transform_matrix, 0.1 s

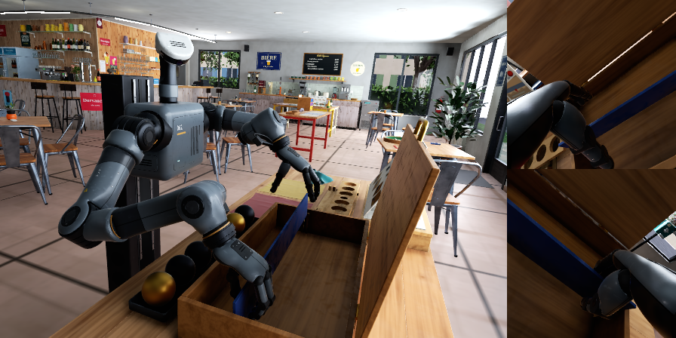R 516 -487 78, 0 0 -100, 100 -10 0, 24, tips 16 27 123, 25 67 125, 6 67 125, -14 67 121. L 531 -116 189, -2 0 -100, -100 8 2, 96, tips 17 14 121, 29 -108 123, 6 -109 124, -18 -110 120. Base. Camera 658 -1013 495, -26 93 -26, 96 29 6
right matrix: 0.099 0.995 -0.004 0.516 0.995 -0.099 0.001 -0.487 0.001 -0.004 -1.000 0.078; gripper: 0.024; thumb: 0.016 0.027 0.123; index: 0.025 0.067 0.125; middle: 0.006 0.067 0.125; ring: -0.014 0.067 0.121
left matrix: -0.083 -0.996 -0.024 0.531 -0.997 0.083 -0.003 -0.116 0.005 0.024 -1.000 0.189; gripper: 0.096; thumb: 0.017 0.014 0.121; index: 0.029 -0.108 0.123; middle: 0.006 -0.109 0.124; ring: -0.018 -0.110 0.120
base: 0.000 0.000 0.000

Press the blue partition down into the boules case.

right matrix: 0.098 0.995 -0.003 0.515 0.995 -0.098 0.001 -0.486 0.001 -0.003 -1.000 0.066; thumb: 0.016 0.026 0.123; index: 0.026 0.067 0.125; ring: -0.014 0.068 0.121
left matrix: -0.084 -0.996 -0.025 0.506 -0.996 0.084 -0.002 -0.149 0.004 0.025 -1.000 0.187; thumb: 0.017 0.009 0.123; index: 0.028 -0.103 0.125; middle: 0.006 -0.104 0.125; ring: -0.018 -0.105 0.121
